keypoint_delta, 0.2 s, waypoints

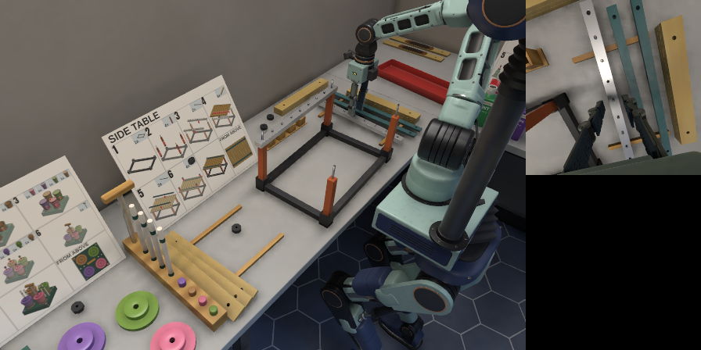R 335 815 1269, 0 100 0, 70 0 71, 40. Base. Camera 880, 0 67 74, 100 0 0

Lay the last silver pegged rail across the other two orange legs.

R500502500500500500500500500
